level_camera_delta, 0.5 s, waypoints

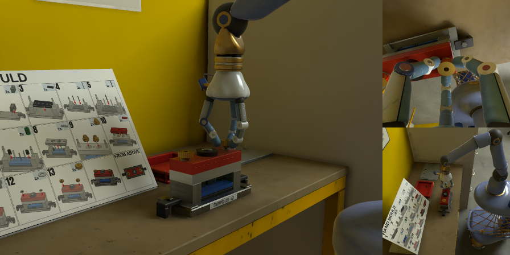R 78 177 912, -1 100 0, 100 0 8, 24, tips 0 -20 146, 17 10 146, -17 9 146. Base. Camera 295, 0 16 99, 100 -1 0

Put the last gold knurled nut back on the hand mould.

R500500500500533500485t500511495i487493493m513492493 B500500500
